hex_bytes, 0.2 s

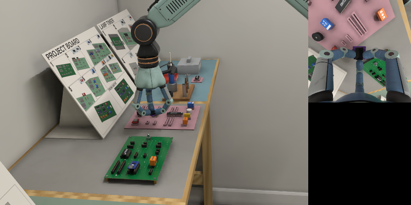R -40 446 1083, 0 100 0, 15 0 -99, 19, tips 0 -19 133, 14 9 133, -14 8 132. Camera 1354, -3 36 93, 100 8 0

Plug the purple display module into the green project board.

7A893480180C801C8BF95800800800800800800800800800
